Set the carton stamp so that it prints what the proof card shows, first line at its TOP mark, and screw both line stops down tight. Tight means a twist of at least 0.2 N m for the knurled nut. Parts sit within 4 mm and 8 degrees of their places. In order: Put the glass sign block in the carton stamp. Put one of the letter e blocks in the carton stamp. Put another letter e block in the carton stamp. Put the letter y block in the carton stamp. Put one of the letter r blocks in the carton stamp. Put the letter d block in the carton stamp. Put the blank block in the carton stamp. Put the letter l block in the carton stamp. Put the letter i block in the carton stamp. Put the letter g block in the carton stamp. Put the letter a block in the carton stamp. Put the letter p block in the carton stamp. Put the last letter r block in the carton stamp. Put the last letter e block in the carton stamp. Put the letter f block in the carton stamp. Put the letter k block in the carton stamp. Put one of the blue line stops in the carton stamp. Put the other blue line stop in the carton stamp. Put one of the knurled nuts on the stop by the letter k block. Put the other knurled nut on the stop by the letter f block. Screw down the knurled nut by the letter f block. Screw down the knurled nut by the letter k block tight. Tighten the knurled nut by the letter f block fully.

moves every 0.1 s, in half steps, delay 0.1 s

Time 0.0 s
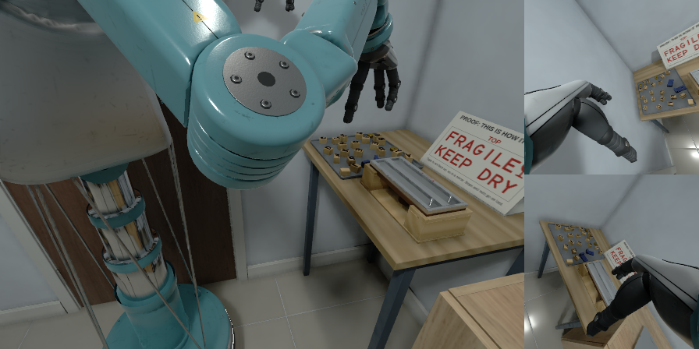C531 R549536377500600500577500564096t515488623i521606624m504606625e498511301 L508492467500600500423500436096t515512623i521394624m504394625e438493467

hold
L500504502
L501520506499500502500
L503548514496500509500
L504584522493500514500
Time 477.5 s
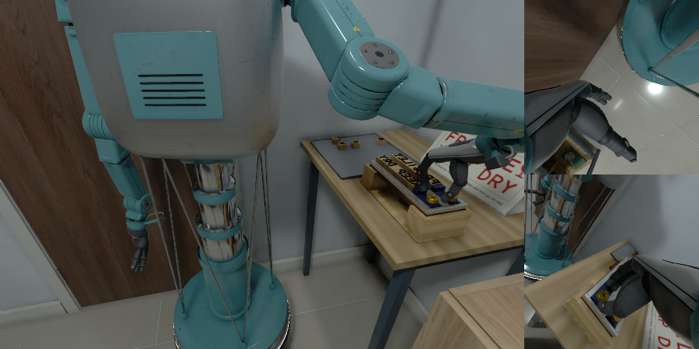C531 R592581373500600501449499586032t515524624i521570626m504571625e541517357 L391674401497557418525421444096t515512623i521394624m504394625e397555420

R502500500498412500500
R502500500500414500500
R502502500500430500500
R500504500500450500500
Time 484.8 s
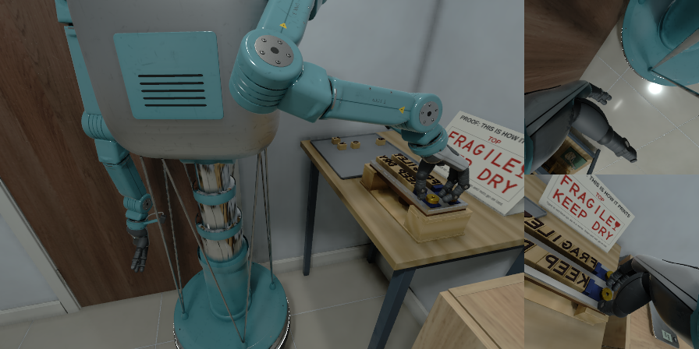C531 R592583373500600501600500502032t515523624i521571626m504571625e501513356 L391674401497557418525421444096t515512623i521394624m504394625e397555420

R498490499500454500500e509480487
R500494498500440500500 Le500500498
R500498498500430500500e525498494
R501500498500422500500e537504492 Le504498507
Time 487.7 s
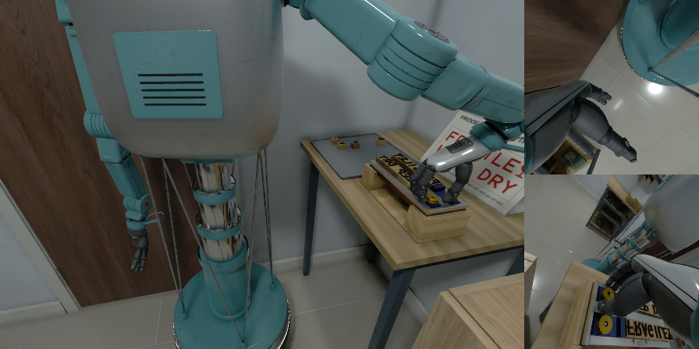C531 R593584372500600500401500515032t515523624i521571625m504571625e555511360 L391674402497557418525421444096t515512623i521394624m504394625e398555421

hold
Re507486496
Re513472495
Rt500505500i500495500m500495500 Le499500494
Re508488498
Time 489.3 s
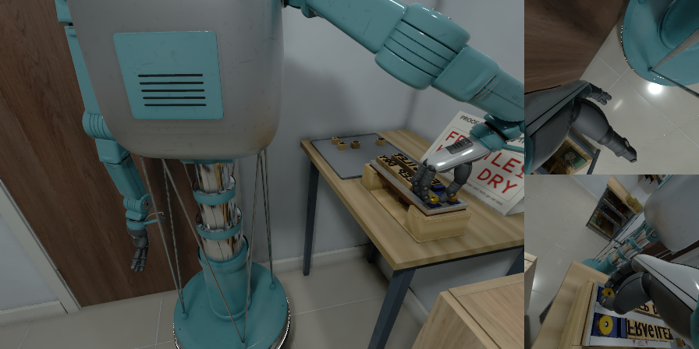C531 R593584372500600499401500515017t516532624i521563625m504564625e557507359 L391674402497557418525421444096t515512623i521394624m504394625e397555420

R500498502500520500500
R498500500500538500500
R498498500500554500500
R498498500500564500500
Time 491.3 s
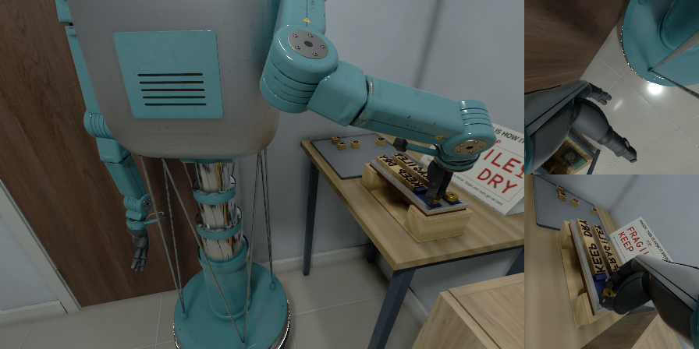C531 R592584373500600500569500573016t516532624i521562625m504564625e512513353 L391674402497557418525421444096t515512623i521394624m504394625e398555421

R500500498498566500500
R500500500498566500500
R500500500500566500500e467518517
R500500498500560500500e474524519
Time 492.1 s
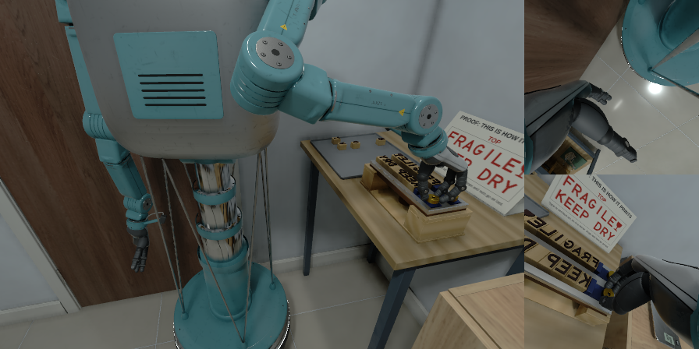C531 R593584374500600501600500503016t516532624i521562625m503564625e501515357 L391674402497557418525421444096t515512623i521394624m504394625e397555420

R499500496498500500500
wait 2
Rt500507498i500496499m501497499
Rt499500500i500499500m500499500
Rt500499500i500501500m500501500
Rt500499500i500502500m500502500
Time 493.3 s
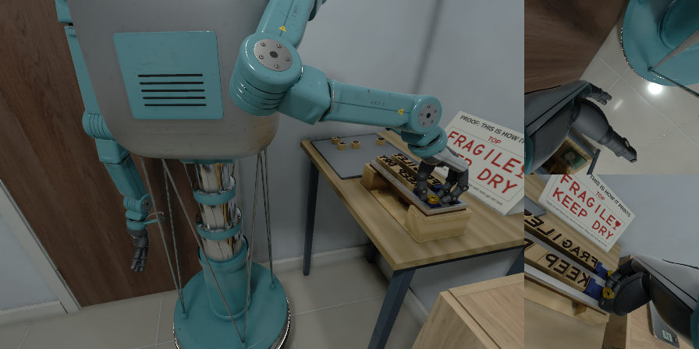C531 R593584373500600500600500502027t516526624i521568625m504569625e501515357 L391674402497557418525421444096t515512623i521394624m504394625e397555420

Ri500501500
R500496500e502490493
R500490500
R500486500500490500500e510466481
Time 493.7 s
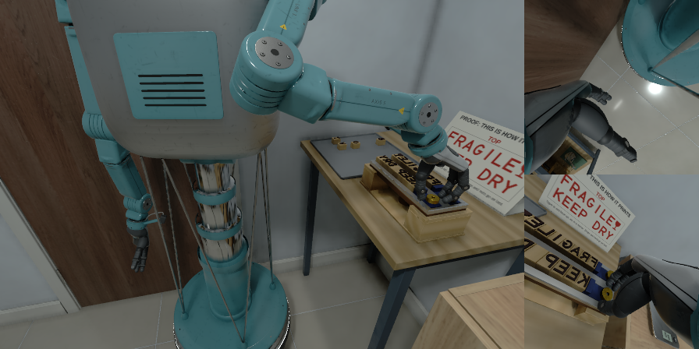C531 R593583373500600500600500503032t515523624i521571625m504571625e501515357 L391674402497557418525421444096t515512623i521394624m504394625e397555420

R498486500500472500500e511464479 Le501498504
R498490500500454500500e511478487
R500496500500440502500e514494492
R500498498500432500500e525498492
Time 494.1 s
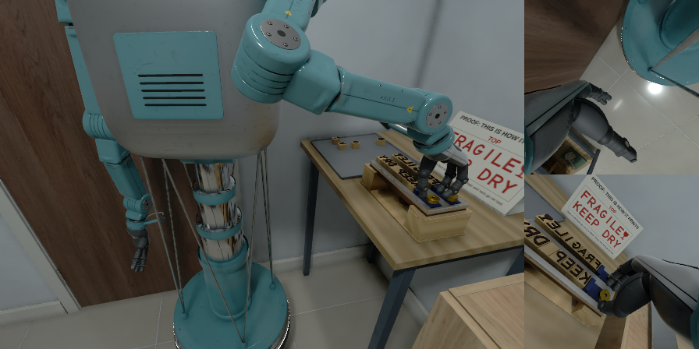C531 R592581373500600500596500527032t515523624i521571625m504571625e503509354 L391674401497557418525421444096t515512623i521394624m504394625e397555420

R500500498502422500500e539500490 Le500500500
R501498498502414500500
R502498500502410500500
R500500500500408500500
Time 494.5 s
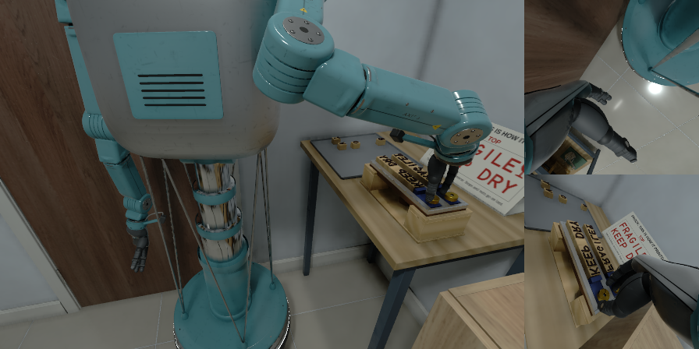C531 R592581373500600500566500575032t515523624i521571625m504571625e510509352 L391674401497557418525421444096t515512623i521394624m504394625e397555420

R500500500500410500500e573520504
R501500498500410500500e572540516
R501500498500410500500e573548527 Le500500500
R500500500498410500500e574540531
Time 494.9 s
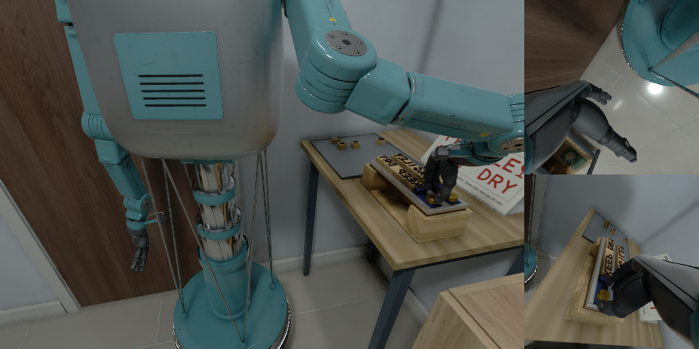C531 R592581373500600501505499600032t515523624i521571625m504571625e525513352 L391674402497557418525421444096t515512623i521394624m504394625e397555419

R502500500498410500500 Le501498506
R502502500498410500500
R501502498496410501500
R502502500498412500500
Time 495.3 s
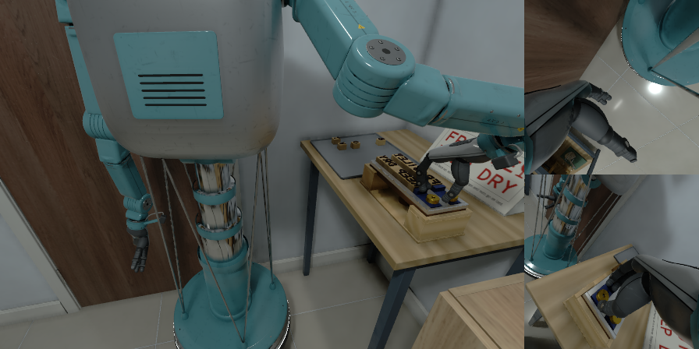C531 R592581373500600501443500582032t515523624i521571625m504571625e541516357 L391674401497557418525421444096t515512623i521394624m504394625e397555420

R502500500498412500500
R502500500498414500500
R502502500498430500500
R500504500500450500500
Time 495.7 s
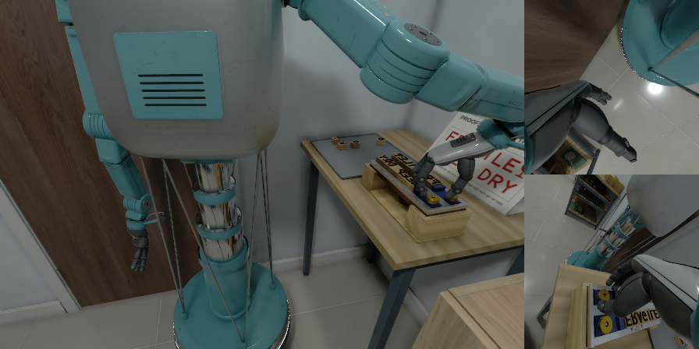C531 R593581372500600500405500532032t515523624i521571625m504571625e552512358 L391674401497557418525421444096t515512623i521394624m504394625e397555420

R500508500500472500500
R500512500
R500514500
R500510500
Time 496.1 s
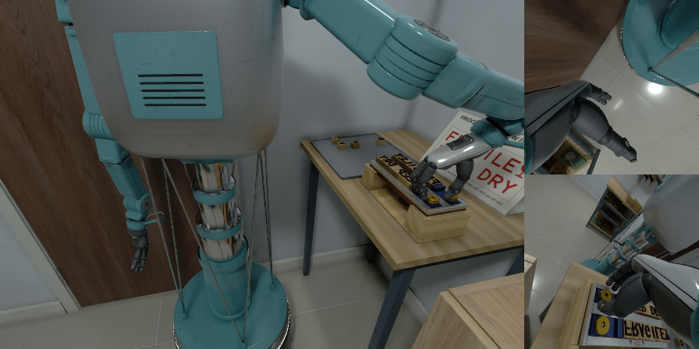C531 R593583372500600499401500515032t515523624i521571625m504571625e555511359 L391674402497557418525421444096t515512623i521394624m504394625e397555420

R500506500
R500504500
hold
hold
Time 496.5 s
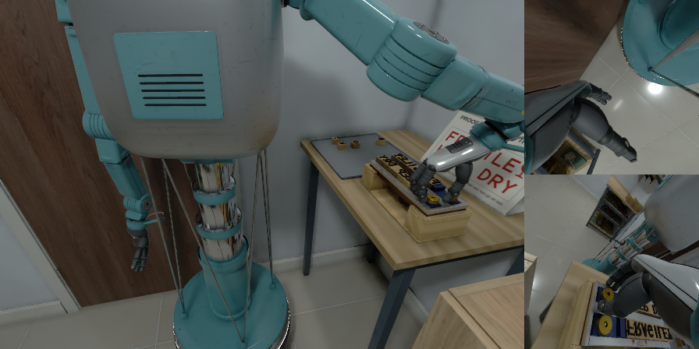C531 R593584372500600500401500515032t515523624i521571625m504571625e555511359 L391674402497557418525421444096t515512623i521394624m504394625e397555420

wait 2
Re507484496
Re515472494
Rt500505500i500495500m500495500
hold
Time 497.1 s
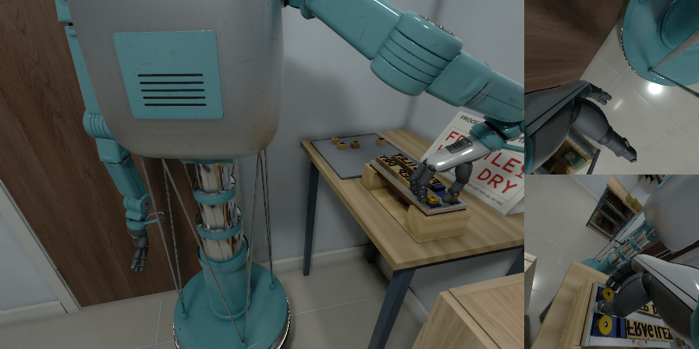C531 R593584372500600499401500515032t515523624i521571625m504571625e556509359 L391674402497557418525421444096t515512623i521394624m504394625e398555421

R500500500i500495500m500495500
Rt500504500i500495500m500495500
Rt500503500i500495500m500495500
Rt500503500i500497500m500494500
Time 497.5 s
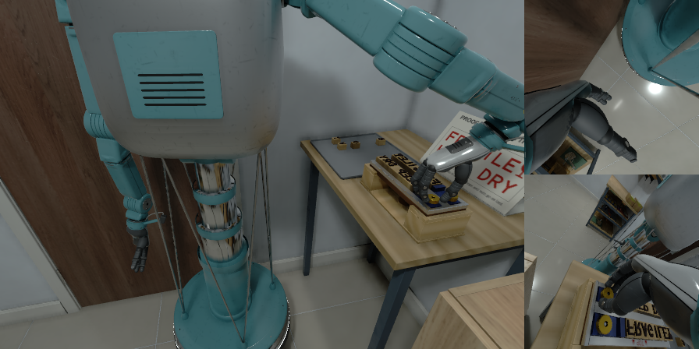C531 R593584372500600499401500515022t515528624i521565626m504565625e556508359 L391674402497557418525421444096t515512623i521394624m504394625e398555421

Rt500499500m501499499
Rt500506498i500495498m501498498
Rt501512497i499491497m501496498
Rt501515496i499489497m500494498
Rt501514496
Ri500489497m500494498
R500500500500508500500
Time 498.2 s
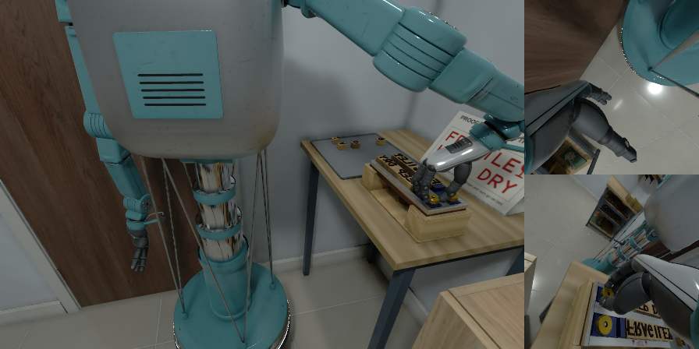C531 R593584372500600499401500515017t516531624i521563626m504563625e556508359 L391674402497557418525421444096t515512623i521394624m504394625e398555421

R500498500500520500500
R500498500500536500500e490502494
R499500502500554500500 Le498500492
R499500502500564500500
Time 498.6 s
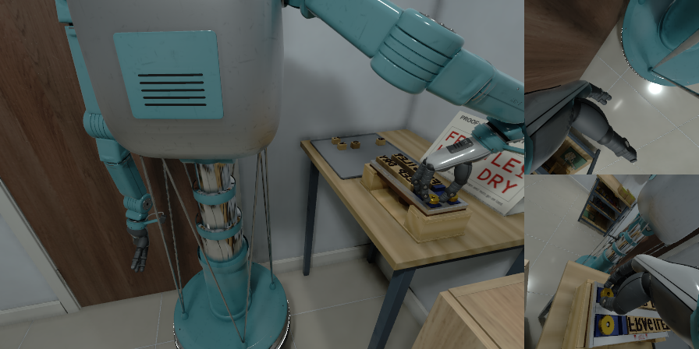C531 R593584372500600499404500529017t515531624i522562626m504563626e555508358 L391674402497557418525421444096t515512623i521394624m504394625e397555419

R500498502502566500500e462526495
R500500502502566500500e454534497
R498500500500568500500 Le500500500
R498500500500566500500t502509497i498493497m500496498
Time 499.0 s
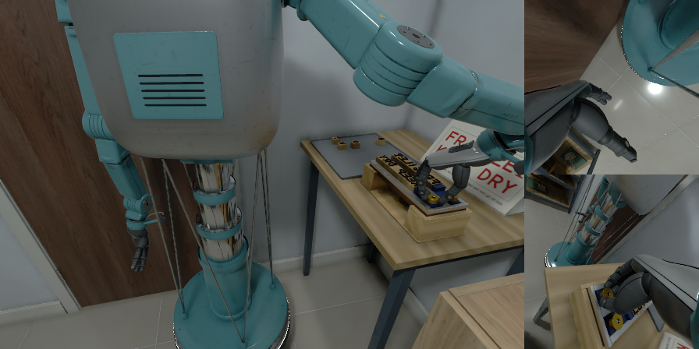C531 R593584373499600500429500570017t515531624i522562626m504563625e548513357 L391674402497557418525421444096t515512623i521394624m504394625e397555419

R500500502500566500500
R500500502500566500500
R500498500500566498500m501497499e442506492
R500498500500566498500 Le500500500
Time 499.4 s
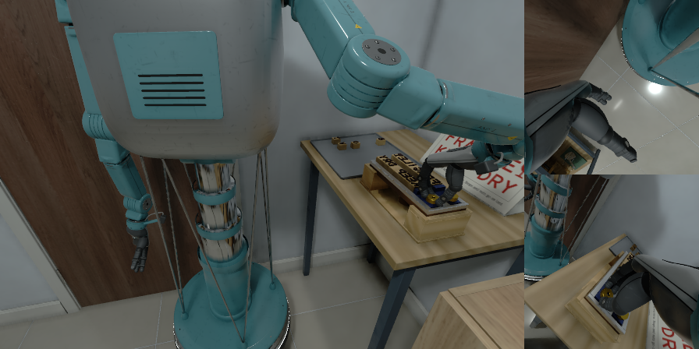C531 R592584373499600500471500596017t516530624i521562625m504562625e537517356 L391674401497557418525421444096t515512623i521394624m504394625e397555420

R500500502500568500500
R500500500500568500500t501512497i500492498e439500497
R500498500500566500500e441480488 Le500500500
R500500500500566500500i500491498m500496499
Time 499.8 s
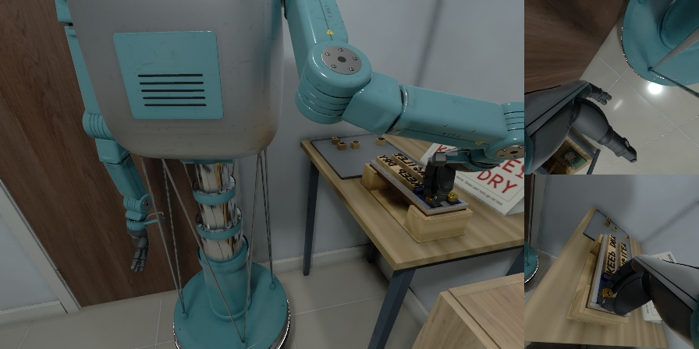C531 R592584373499600500520500598017t516530624i521562625m504562625e524518355 L391674401497557418525421444096t515512623i521394624m504394625e398555421

R500500500502566500500t501513496i499491497m500495498e442490498
R500500500501566498500e449474495 Le500500500
R500500500500566498500e459456486
R500500500500568500500t501514496i499491497
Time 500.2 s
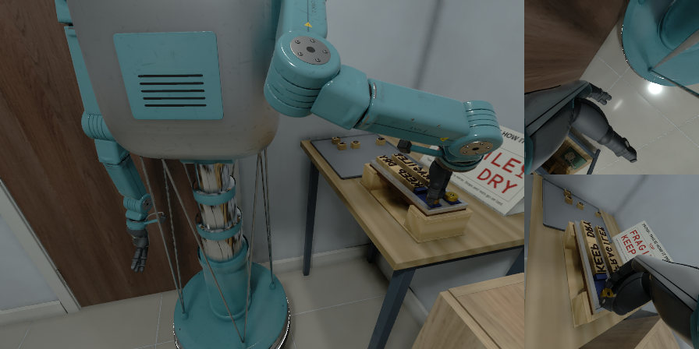C531 R593584373500600500564500577017t516530624i521562625m504562625e513513353 L391674402497557418525421444096t515512623i521394624m504394625e397555419

R500500500500568500500i499490497
R500500500500566500500e467502508
R500500500500566500500e469516516
R500500500500560500500e472526520 Le500500500
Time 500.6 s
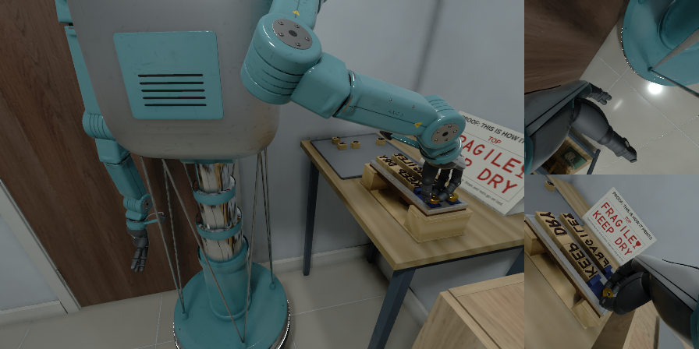C531 R593584373500600500592500538017t516531624i521562625m504563625e505509353 L391674402497557418525421444096t515512623i521394624m504394625e397555420

R500500500500548500500e480528520
R500500500500532500500
Re495508505
hold
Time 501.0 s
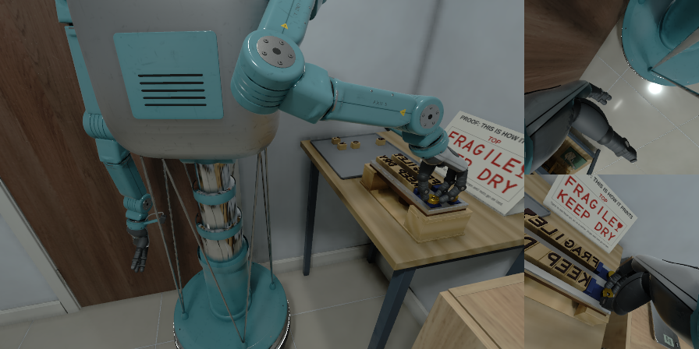C531 R593584374500600500600500504017t515531624i521562625m504563625e501515357 L391674401497557418525421444096t515512623i521394624m504394625e397555420

hold
Rt502511497i500492497m500496498
Rt501504499i500497499m500499499
Rt500499500i500501500m500501500
Rt500499500i499501500m500501500
Rt500498500i500502500m500502500
Rt500498500i500502500m500502500
Rt500494500i500506500m500506500
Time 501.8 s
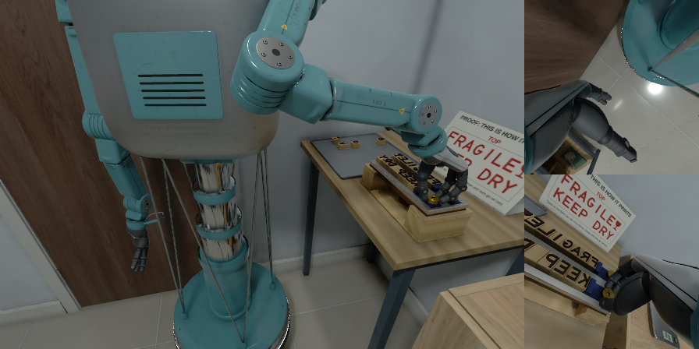C531 R593584374500600500600500503021t515529624i521565625m504565625e501515357 L391674402497557418525421444096t515512623i521394624m504394625e397555420

Ri500506500
Rt500496500i500504500
hold
R500498500
R500492500
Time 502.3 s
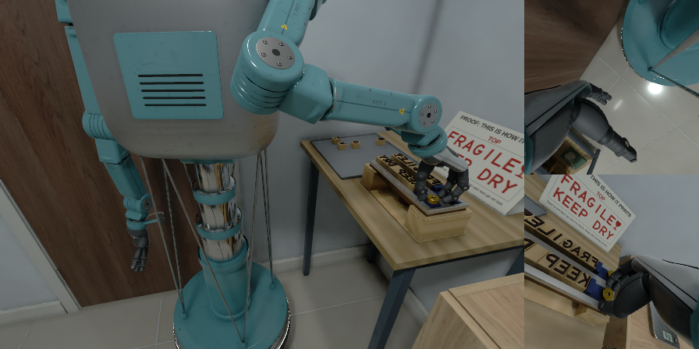C531 R593584373500600500600500503032t515523624i521570625m504570625e501515357 L391674402497557418525421444096t515512623i521394624m504394625e397555420

R500486498500498500500e503478489
R500484498500482500500e509462479 Le500500500
R500486500500462500500e510470483
R500492500500446500500e512488491 Le498500492
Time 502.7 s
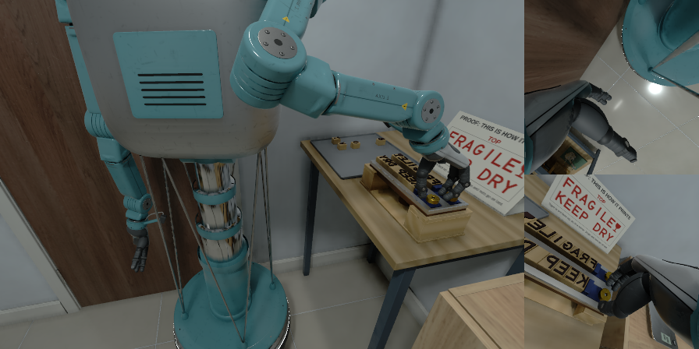C531 R593582373500600500600500508032t515523624i521570625m504570625e502510354 L391674402497557418525421444096t515512623i521394624m504394625e398555421

R500496498500436500500e519496493
R500500498500426500500e531500492
R500500498502416500500
R500500500502412500500
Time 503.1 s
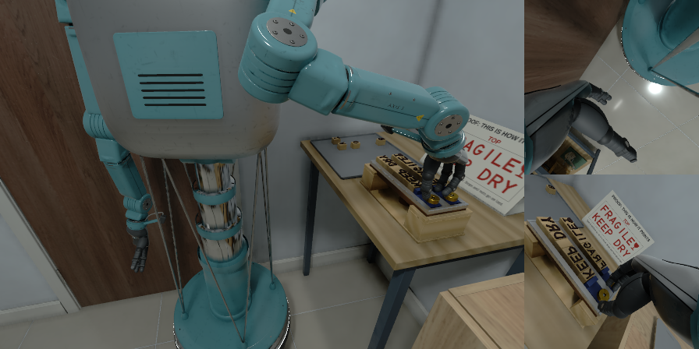C531 R592581373499600499586501551032t515523624i521570625m504570625e506509353 L391674402497557418525421444096t515512623i521394624m504394625e397555421

R502498500502410500500
R502498500500410500500e574514499
R502498500500410500500e573532510 Le498500490
R500500500500410500500e574544522
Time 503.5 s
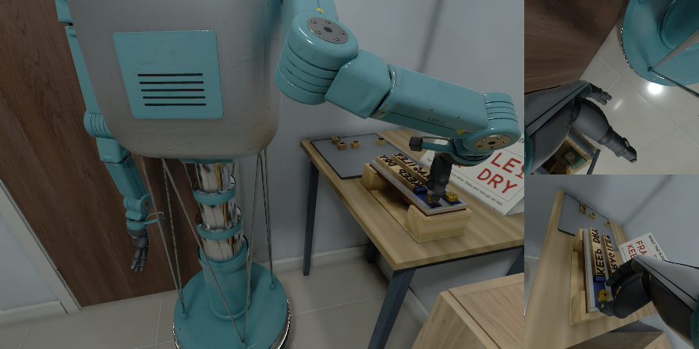C531 R592580373500600500538500593032t515523624i521570625m504570625e520510351 L391674402497557418525421444096t515512623i521394624m504394625e398555421

R500502498498410500500e573546529 Le498500492
R501502498498410500500e575530526
R501502498499410502500
R501502498498410500500
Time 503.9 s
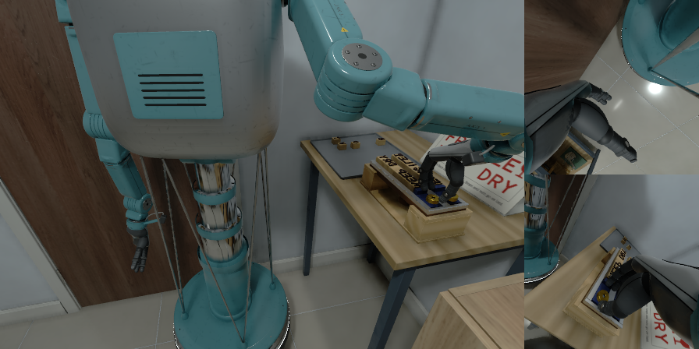C531 R592580373500600501473499596032t515523624i521570625m504570625e535518356 L391674401497557418525421444096t515512623i521394624m504394625e397555420

R501502498498410500500
R502500500498412500500
R502498500498412500500
R502500500498420500500
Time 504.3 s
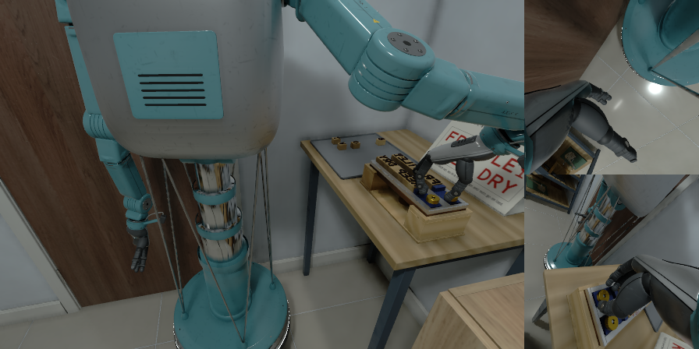C531 R593581372500600500419500559032t515523624i521570625m504570625e548514358 L391674402497557418525421444096t515512623i521394624m504394625e397555420

R500504502500438500500
R500506502500462500500
R500510500500484500500
R502512500
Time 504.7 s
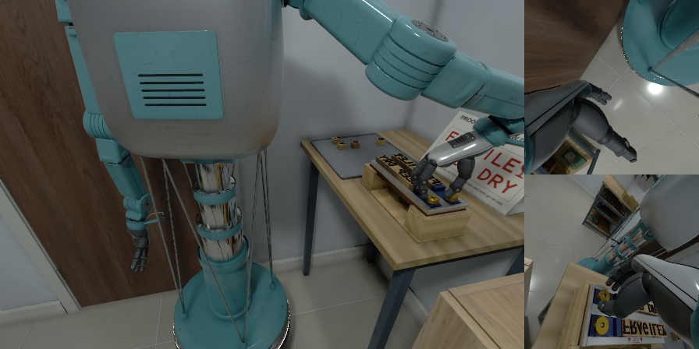C531 R593581373500600500401500517032t515523624i521570625m504570625e554511359 L391674402497557418525421444096t515512623i521394624m504394625e397555420

R502512500500500500500
R500508500
R500506500
hold
